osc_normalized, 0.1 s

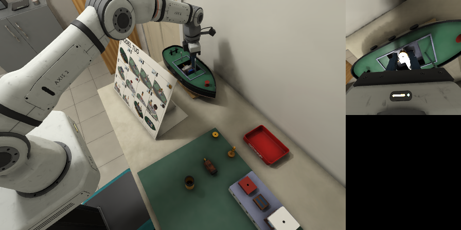R 773 158 106, 0 0 -100, -46 -89 0, 32. Base. Camera 307 -386 675, 28 50 -82, 79 -60 -10

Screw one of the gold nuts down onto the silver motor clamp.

[-0.003, -0.003, -0.003, -0.003, 0.002, 0.031, 0.70, 0.000, 0.000, 0.000]
